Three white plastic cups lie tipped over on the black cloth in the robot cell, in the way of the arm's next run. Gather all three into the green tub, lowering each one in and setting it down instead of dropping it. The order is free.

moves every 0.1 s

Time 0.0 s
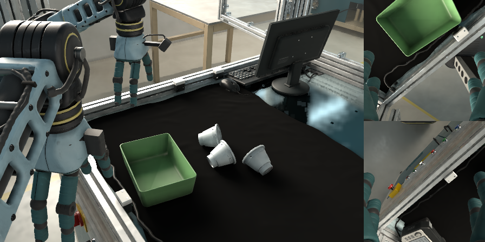C533 R460587335500600500521500598112t519434631i519566631m481566631r481434631e443559264 L469591429500600500478500403111t519566631i519434631m481434631r481566631e409569462

R499500499 L499499499t500499500i500501500m500501500r500499500
L503499503t500488500i500512500m500512500r500488500
L510498508500500499500
L520497517500499498500t500489500i500511500m500511500r500489500e508501499
L530495526500499496500t500490500i500511500m500511500r500489500e513502498
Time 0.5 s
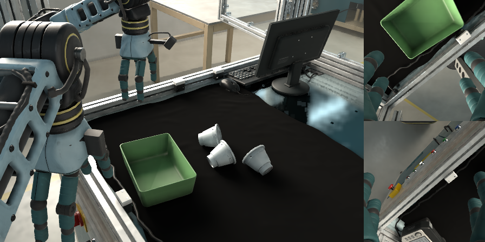C533 R460587335500600500521500598112t519434631i519566631m481566631r481434631e443559264 L473591433501600499478499402091t519553631i519446631m481446631r481554631e410569462

L542494537500498495500t500497501i500505501m500505501r500495501
L552492545500497493500t500491500i500514501m500514501r500486501
R498499499 L558491550500497492500t500499500i500501500m500501500r500499500
L560491552500497490500t500492500i500511500m500511500r500489500
L559491552500497490500t500501499i500498499m500498499r500502499
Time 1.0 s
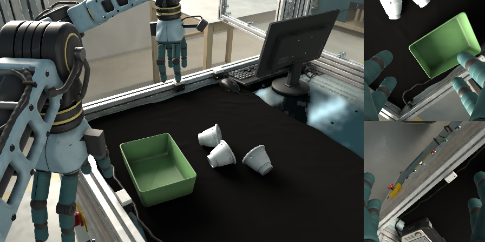C533 R460587335500600500521500598112t519434631i519566631m481566631r481434631e443559264 L495588451509600497481499402071t519544632i519457632m481457632r481543632e419565461

L557491550500497490500t500494499i500509499m500509499r500491499
L552492547500497491500t500503499i500495499m500495499r500505499
L546493542501497492500t500503500
L537494534501498494500e528474483
L528495525e524478483
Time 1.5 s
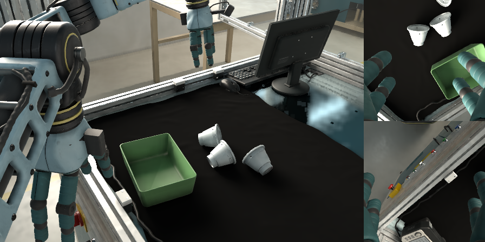C533 R460587335500600500521500598112t519434631i519566631m481566631r481434631e443559264 L514586467517598496485498401076t519547631i519454631m481454631r481546631e432554455

L517495517502499496500i500499500m500499500e515482488
L508496509e509492494
Le503497498
hold
hold
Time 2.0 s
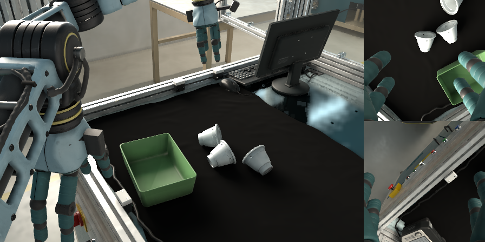C533 R459587335500600500521500598112t519434631i519566631m481566631r481434631e443559264 L518585472520598497485500401077t519547631i519453631m481453631r481547631e435550452

L499499499500500500500
hold
hold
hold
L498500499
R499503499e500503501 L498502499e501502499
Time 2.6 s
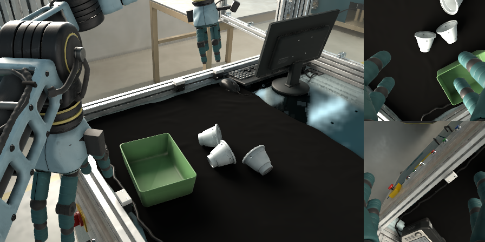C533 R459587335500600500521500598112t519434631i519566631m481566631r481434631e443559264 L519585472520598497485500401077t519547631i519453631m481453631r481547631e436550452

R499508499e500509501 L498508499e501508499
R499515499e500516501 L498514499e501515499
R499522499e500522501 L498521499e501521499
R499528499e500527501 L498527499e501526499
R498534499e500531500 L498533499e500530500
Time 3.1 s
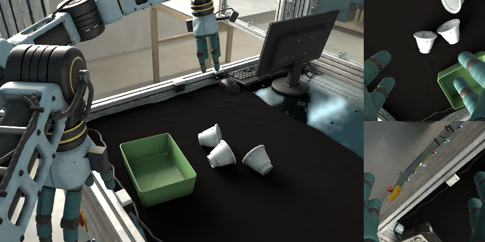C533 R460595335500600500521500598112t519434631i519566631m481566631r481434631e443565264 L519593472520598497485500401077t519547631i519453631m481453631r481547631e435556452

R498534499e500532500 L498533499e501531500
R498531499e500531501 L499531499e501530499
R499528499e500529501 L499528499e502529499
R499526499e500527501 L499526499e502527499
R499525499e500526501 L498524499e501525499
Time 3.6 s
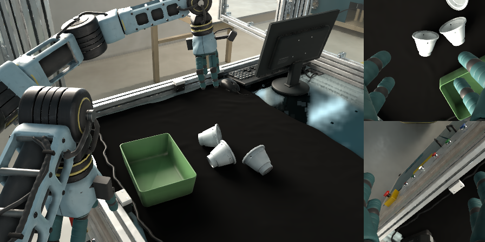C533 R460607335500600500521500598112t519434631i519566631m481566631r481434631e443577264 L519605472520598497485500401077t519547631i519453631m481453631r481547631e435568453

R498526499e500526501 L498525499e501525499
R498526499e500527501 L498525499e501526499
R498525499e500526501 L498524498e502526499
R499525499e500526502 L498525499e502526499
R499526500e500527502 L499525499e502527499
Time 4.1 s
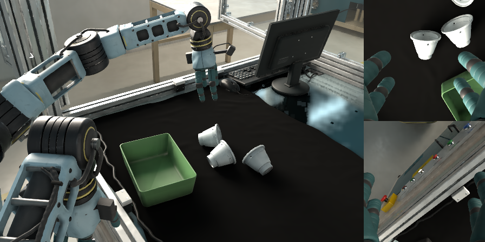C533 R459617335500600500521500598112t519434631i519566631m481566631r481434631e443588264 L519615472520598497485500401077t519547631i519453631m481453631r481547631e435579453

R499525500e500526501 L499524499e502525499
R499524500e500524501 L499523499e502523499
R499523499e500523501 L498523499e501522499
R498524499e500524501 L498523499e501524499
R498524499e500525501 L498523499e501525499
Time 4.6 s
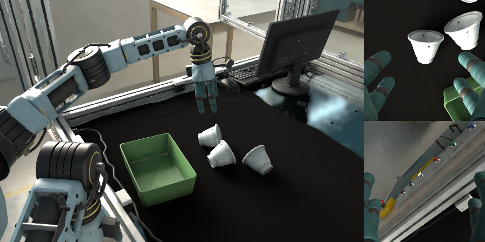C533 R459628335500600500521500598112t519434631i519566631m481566631r481434631e443598264 L519626472520598497485500401077t519547631i519453631m481453631r481547631e435589453

R499523499e500525501 L498523499e502525499
R499523499e500525501 L498523499e502525498
R499520499e500524502 L499520499e503524497
R499516499e500519502 L499514499e503519498
Re500511502 L499508499e502511498
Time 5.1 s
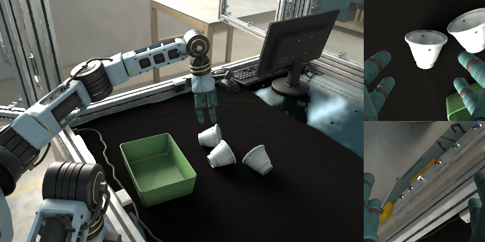C533 R460637335500600500521500598112t519434631i519566631m481566631r481434631e443608264 L519634472520598497485500401077t519547631i519453631m481453631r481547631e436599452

L498503499
hold
hold
hold
L496509498
L493519498
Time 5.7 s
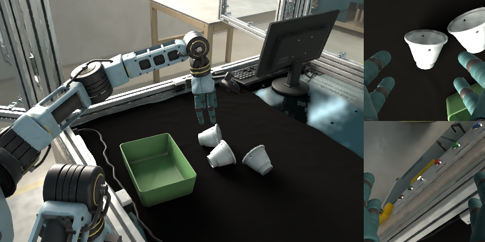C533 R460637335500600500521500598112t519434631i519566631m481566631r481434631e443609264 L518636472520598497485500401077t519547631i519453631m481453631r481547631e435600453

L493532498500501500500
L496540498
L500543497
L504539497
L506534498e505500497
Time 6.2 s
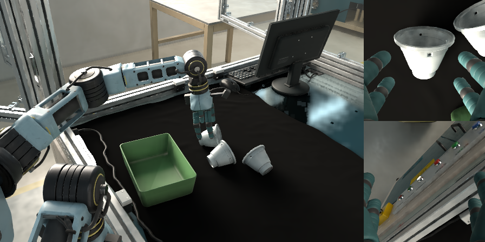C533 R460637335500600500521500598112t519434631i519566631m481566631r481434631e443609264 L518649471520598497485500401077t519547631i519453631m481453631r481547631e432605455

L506527498
L504520498
L502514498
L500508499
hold
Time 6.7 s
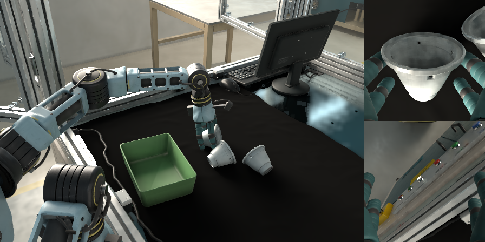C533 R460637335500600500521500598112t519434631i519566631m481566631r481434631e443609264 L520659471520598497485500401077t519547631i519453631m481453631r481547631e434605454

hold
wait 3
L498499499
L497498498
hold
hold
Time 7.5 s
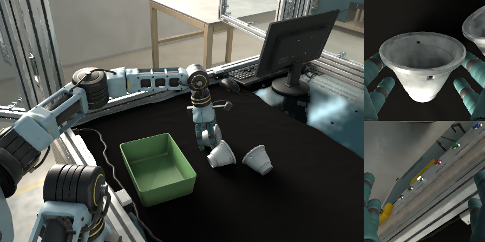C533 R460637335500600500521500598112t519434631i519566631m481566631r481434631e443609264 L520660470520598497485500401077t519547631i519453631m481453631r481547631e434605455

hold
hold
Lt500492500i500508500m500510500r500490500
hold
Lt500493500m500510500r500490500
Lm500510500r500490500
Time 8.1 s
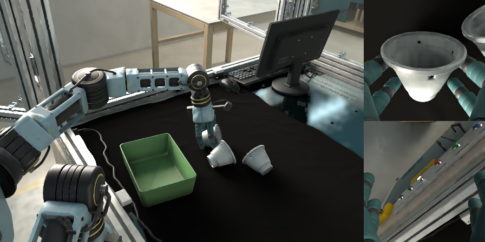C533 R460637335500600500521500598112t519434631i519566631m481566631r481434631e443609264 L520660470520598497485500401064t519540631i519459631m481463631r481537631e433605455

Li500504500m500509500r500491500
Lt500498500i500506500m500509500r500492500
Lt500497500i500508500m500508500r500492500
Lt500496500
Lt500495499i500507499m500509499r500494499
Lt500494499m500510498r500492499
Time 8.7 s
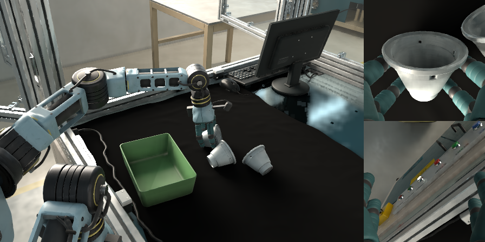C533 R460637335500600500521500598112t519434631i519566631m481566631r481434631e443609264 L520660470520598497485500401062t519539631i519461631m481471632r481529632e433605455

Lt500493499r500490498
hold
hold
L497491499
L495481499
L492467499500499500500
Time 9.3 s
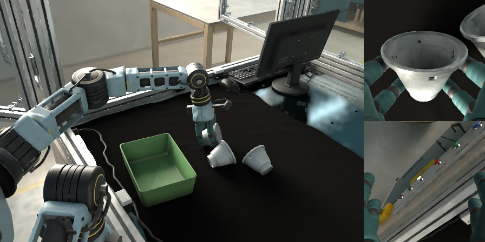C533 R460637335500600500521500598112t519434631i519566631m481566631r481434631e443609264 L520659470520598497485500401061t519539631i519461631m481471632r481528631e433605455

L488456497500496500500
L479446488500491501500
L469442477500486501500
L459449462500481501500
L452461450500478501500
